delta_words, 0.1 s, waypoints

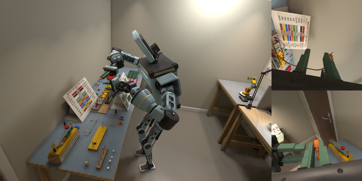R -204 475 1000, -49 26 -83, -84 11 53, 11. L -173 512 942, -81 30 51, -31 -95 7, 32. Base. Camera 995, 4 49 87, 100 -8 0

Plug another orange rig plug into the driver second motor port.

R left 1 down 1 tipaway 0 close 11 L down 80 near 10 tipaway 1 tipright 23 B500500500
